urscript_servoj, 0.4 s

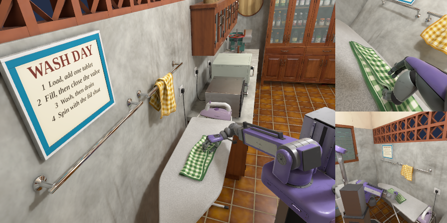R joints 96 72 37 70 -79 -105, 194 -512 914, 50 -10 -86, 85 -17 50, 40, tips 15 20 122, 24 75 123, 6 75 123, -8 31 78, -18 32 71. Torso joints 694. Camera 845 493 1879, -32 -82 -48, -91 41 -9
servoj([1.6767, 1.2512, 0.037, 1.2149, -1.3714, -1.8370])
rq_move(146)
set_thumb([0.015, 0.020, 0.122])
set_index([0.024, 0.075, 0.123])
set_middle([0.006, 0.075, 0.123])
set_ring([-0.008, 0.031, 0.078])
set_little([-0.018, 0.032, 0.071])
set_torso([0.694])

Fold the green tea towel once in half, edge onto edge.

servoj([1.6418, 1.2541, 0.042, 1.2236, -1.3413, -1.8232])
